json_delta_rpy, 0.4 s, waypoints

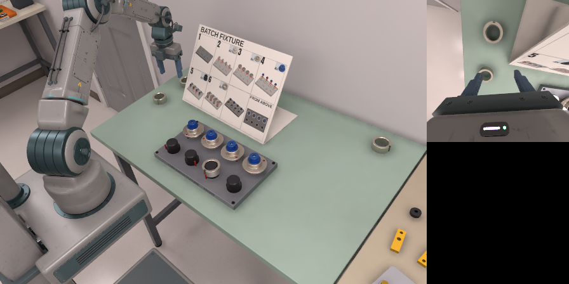R 613 281 119, -2 0 -100, 25 -97 -1, 72. Base. Camera -78 -729 850, 47 56 -68, 68 -72 -12

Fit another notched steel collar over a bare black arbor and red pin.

{"arm": {"position": {"x": 73.4, "y": 30.7, "z": -23.0}, "rotation": {"roll": 0.4, "pitch": -0.5, "yaw": 27.3}}, "base": {"forward": 0.1, "left": 0.0, "turn_left": 0.0}}
